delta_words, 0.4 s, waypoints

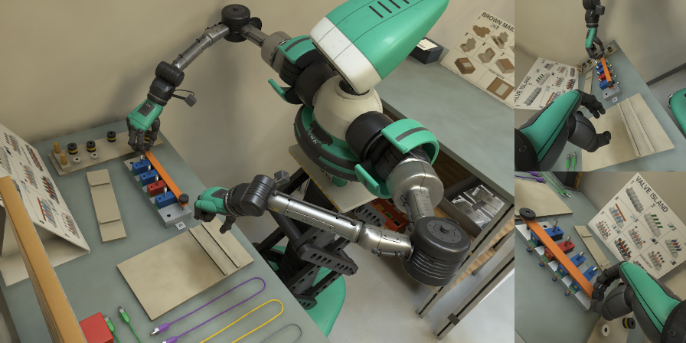R -188 869 975, 0 100 0, -60 0 -80, 21, tips 15 29 124, 24 63 126, 6 65 126, -10 40 66, -21 40 59. L 33 789 649, -2 100 0, 72 1 -69, 34, tips 15 -23 124, 23 -71 125, 6 -71 125, -10 -40 66, -21 -39 60. Base. Camera 1801, 11 68 72, 99 -16 0

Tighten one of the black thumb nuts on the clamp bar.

R right 0 cw 14 close 19t504534485i497484493m499482492r500500495l501501496 L right 0t500500500i500500500r500500500l499500499 B500500500
